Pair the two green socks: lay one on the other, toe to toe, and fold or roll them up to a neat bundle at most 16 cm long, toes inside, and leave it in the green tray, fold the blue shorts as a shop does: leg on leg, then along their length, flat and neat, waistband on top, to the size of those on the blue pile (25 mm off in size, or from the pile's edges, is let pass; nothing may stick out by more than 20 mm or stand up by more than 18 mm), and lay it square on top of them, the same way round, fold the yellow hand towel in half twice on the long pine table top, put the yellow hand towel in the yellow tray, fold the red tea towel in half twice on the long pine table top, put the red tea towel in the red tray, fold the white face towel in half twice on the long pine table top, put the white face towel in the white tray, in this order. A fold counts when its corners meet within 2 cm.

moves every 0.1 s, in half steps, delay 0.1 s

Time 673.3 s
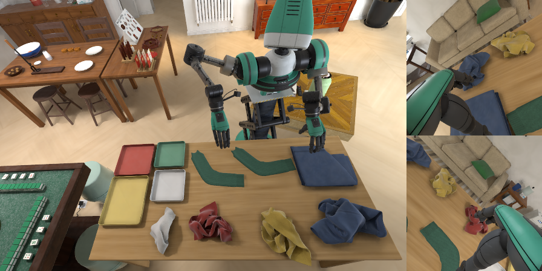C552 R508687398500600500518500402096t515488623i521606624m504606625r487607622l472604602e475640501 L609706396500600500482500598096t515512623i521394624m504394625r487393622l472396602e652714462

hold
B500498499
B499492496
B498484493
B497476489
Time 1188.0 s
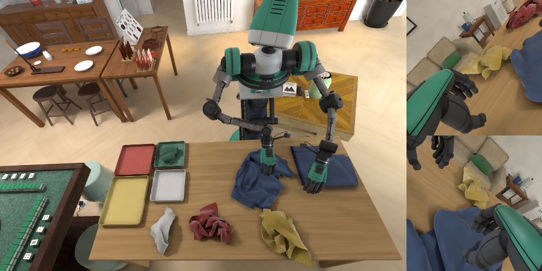C552 R568747383500600491499491400041t515519624i521575625m504574625r487575621l473577609e495703457 L610747356489598482547521585041t515481624i521426625m504426626r488425622l472423609e664708460

hold
hold
hold
B500499500
B500492500
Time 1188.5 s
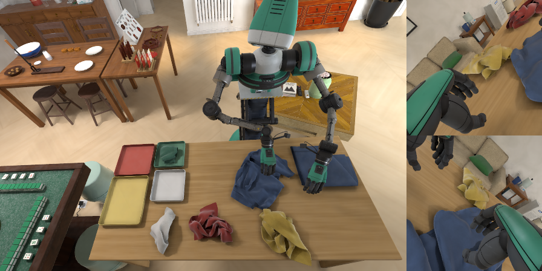C552 R568747383500600491499491400041t515519624i521575625m504574625r487575621l473577609e495703457 L610747356489598482547521585041t515481624i521426625m504426626r488425622l472423609e664708461

R498500501 B500480500
R494500500499500498500 B500467500
B500457499
L489498500 B500449498
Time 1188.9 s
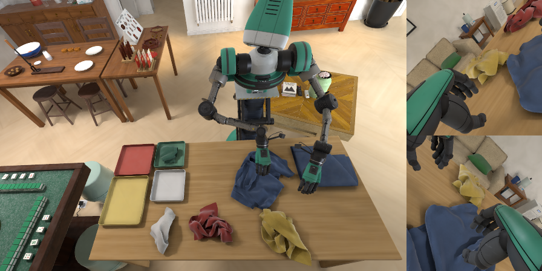C552 R559747383499600491499491400041t515519624i521575625m504574625r487575621l473577609e487703457 L601747356489598482547521585041t515481624i521426625m504426626r488425622l472423609e657708461

B499446498
B499446499
B500451499
B500458499
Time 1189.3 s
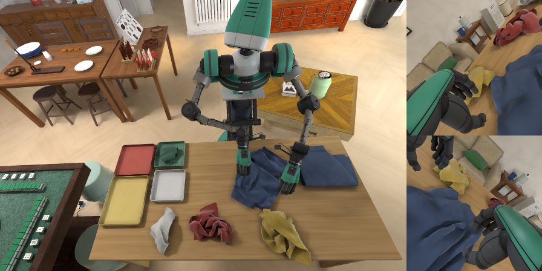C552 R534747383500600491498491400041t515519624i521575625m504574625r487575621l473577609e465703458 L576747356490598482548521585041t515481624i521426625m504426626r488425622l472423609e634708461

B500469499
B500481500
hold
hold
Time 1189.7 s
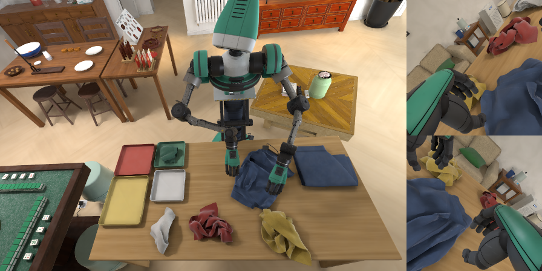C552 R522747383501600491498491400041t515519624i521575625m504574625r487575621l473577609e451703458 L564747356490598482548521585041t515481624i521426625m504426626r488425622l472423609e620708461

hold
hold
hold
hold
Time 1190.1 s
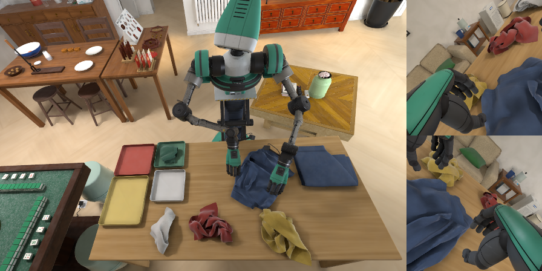C552 R523747383500600491498491400041t515519624i521575625m504574625r487575621l473577609e451703458 L565747356489598482548521585041t515481624i521426625m504426626r488425622l472423609e620708461

hold
hold
hold
hold
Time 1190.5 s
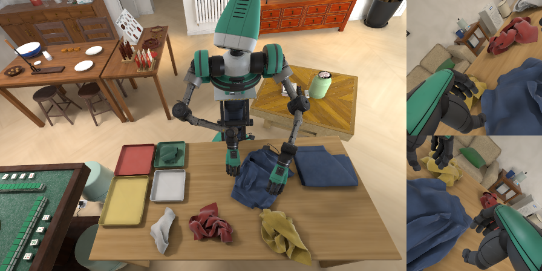C552 R523747383500600491498491400041t515519624i521575625m504574625r487575621l473577609e450703458 L565747356489598482548521585041t515481624i521426625m504426626r488425622l472423609e620708461

R499500498500496500500t500502500i500498500m500498500r500498500l500498500
R499500498500492500500t500503500m500499500r500497500l500497500
R500498496501484502500t501514498i500493499m500496499
R502498493503476501500t500501500i500499500m500499500
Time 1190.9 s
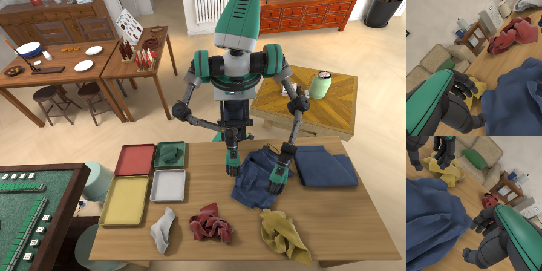C552 R523747383500600491502491400037t515521624i521573625m504573625r487573621l473575609e450703459 L565747356489598482548521585041t515481624i521426625m504426626r488425622l472423609e620708461

R503500490503468501500t501510498i500494499m500496499
R500502489503464501500t499495501i500501500m500500501
R500502489503462501500i500501500
R502502489504462500500i500503501
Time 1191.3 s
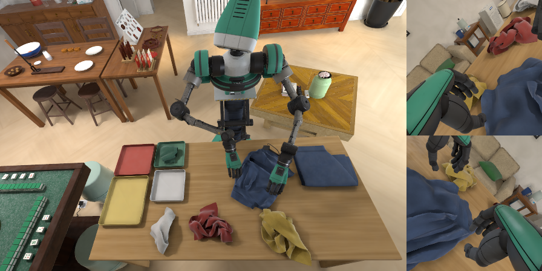C552 R523748381500600493526493404028t516527623i521569625m504571625r487572621l473574609e448701459 L565747356489598482548521585041t515481624i521426625m504426626r488425622l472423609e620708461

R502502489504464500500
R500502489503466501500
R500502489503468501500
R501504491503470501500
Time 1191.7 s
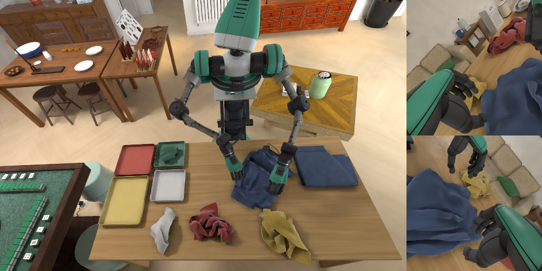C552 R524748379501600496551496414034t515523624i521571626m504571626r487572621l473574609e447698458 L565747356489598482548521585041t515481624i521426625m504426626r488425622l472423609e620708461

R504506492502470499500e505490492
R504506492502472499500
R501506491501474502500
R502508493501474502500
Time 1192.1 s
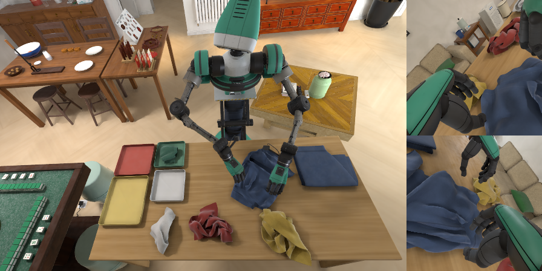C552 R524750377501600498568498427034t515523624i521571626m504571626r487572621l473574609e449697456 L565747356489598482548521585041t515481624i521426625m504426626r488425622l472423609e620709461

R500508494502478499500
R502506495502480499500
R500508496501482502500
R502508495501484502500
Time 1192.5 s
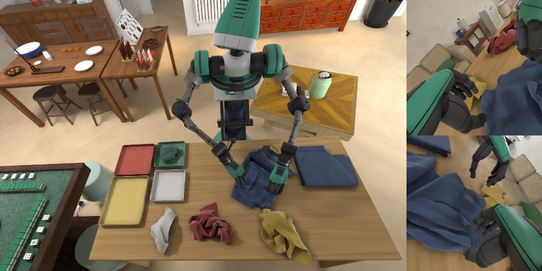C552 R525751375501600499579499439034t515522624i521571626m504571626r487572621l473574609e452697455 L565747356489598482548521585041t515481624i521426625m504426626r488425622l472423609e620708461

R501508497502486499500
R499508498502488499500
R499510498501492502500
R501510497501494502500
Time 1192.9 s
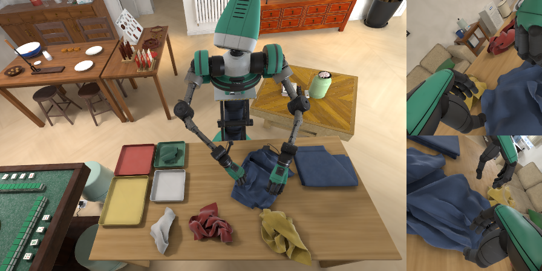C552 R525753375500600500585500447034t515522624i521571626m504571626r487572621l473574609e455697454 L565747356489598482548521585041t515481624i521426625m504426626r488425622l472423609e620708461

R500510500500496500500
R500510500
R500510500
R500512500
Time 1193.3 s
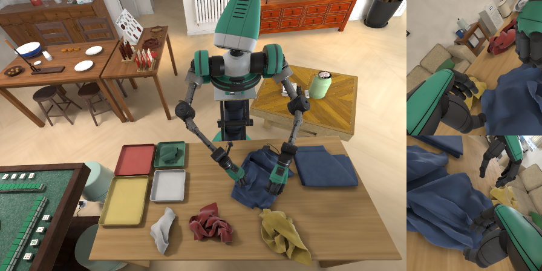C552 R525756374500600500586500449034t515522624i521571626m504571626r487572621l473574609e456698453 L565747356489598482548521585041t515481624i521426625m504426626r488425622l472423609e620708461

R500516500
R500518500
R500520500
R498520501
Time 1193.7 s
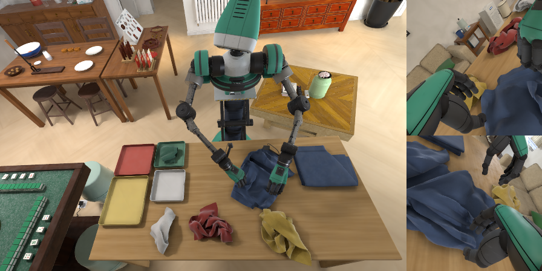C552 R525759374500600500586500449034t515522624i521571626m504571626r487572621l473574609e457700454 L565747356489598482548521585041t515481624i521426625m504426626r488425622l472423609e620708461

R498522501
R500520500
R500518500
R500516500
